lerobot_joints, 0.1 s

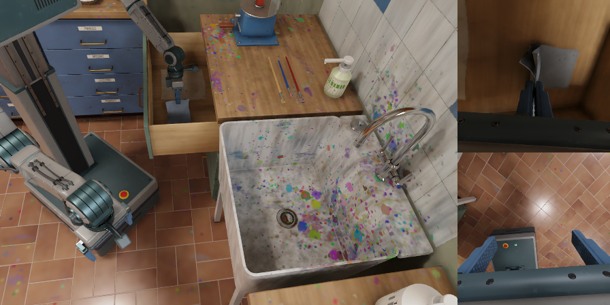R joints 25 0 90 0 -115 0, 599 -239 963, 0 0 -100, 0 -100 0, 110. L joints -33 31 91 46 -45 -139, 238 418 688, 23 -19 -95, 73 -62 30, 3. Torso joints 900. Camera 949 -345 1795, -27 51 -82, 80 59 10
{"right_j1.pos": 25.3, "right_j2.pos": -0.1, "right_j3.pos": 89.8, "right_j4.pos": -0.1, "right_j5.pos": -115.1, "right_j6.pos": 0.0, "right_grip.pos": 100, "left_j1.pos": -33.3, "left_j2.pos": 30.9, "left_j3.pos": 91.2, "left_j4.pos": 45.9, "left_j5.pos": -45.0, "left_j6.pos": -139.5, "left_grip.pos": 3, "t1.pos": 900.3}

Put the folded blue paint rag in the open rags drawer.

{"right_j1.pos": 25.3, "right_j2.pos": -0.1, "right_j3.pos": 89.8, "right_j4.pos": -0.1, "right_j5.pos": -115.1, "right_j6.pos": 0.0, "right_grip.pos": 100, "left_j1.pos": -31.1, "left_j2.pos": 29.0, "left_j3.pos": 83.7, "left_j4.pos": 46.0, "left_j5.pos": -43.7, "left_j6.pos": -144.2, "left_grip.pos": 0, "t1.pos": 900.3}
